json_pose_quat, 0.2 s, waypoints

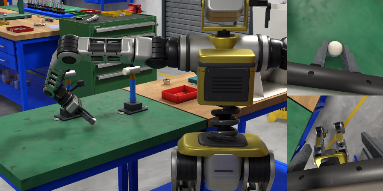R 316 -129 413, 0 0 -100, 0 -100 0, 110. L 240 501 37, 18 -68 -71, -97 -25 0, 31. Base. Camera -1504 145 689, 95 8 -30, 8 -100 -1
{"right": {"position": [0.316, -0.129, 0.413], "rotation": [0.001, -1.000, 0.000, 0.000], "gripper": 0.110}, "left": {"position": [0.240, 0.501, 0.037], "rotation": [0.235, 0.732, -0.563, 0.302], "gripper": 0.031}, "base": [0.000, 0.000, 0.000]}

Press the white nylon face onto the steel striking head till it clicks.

{"left": {"position": [0.245, 0.511, 0.057], "rotation": [0.216, 0.782, -0.494, 0.313], "gripper": 0.021}}
